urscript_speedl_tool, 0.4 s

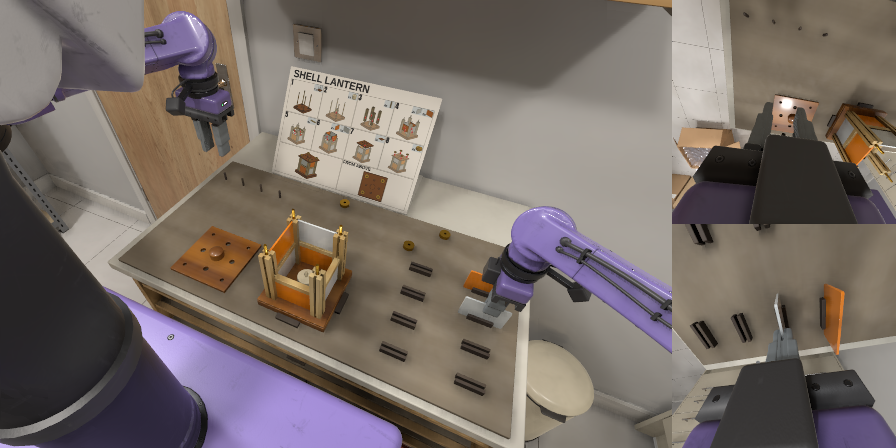R 320 562 340, 0 100 0, 41 0 91, 2. L -246 410 632, 0 100 0, 92 0 -40, 32. Base. Camera 626, 2 71 70, 100 -3 0

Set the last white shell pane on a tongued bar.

speedl(in_tool([0.014, -0.007, -0.091, 0.00, 0.00, 0.00]), a=5) # right
rq_move(255) # right
speedl(in_tool([0.000, 0.000, 0.000, 0.00, 0.00, 0.00]), a=5) # left
rq_move(169) # left
set_base([0.000, 0.000, 0.000])
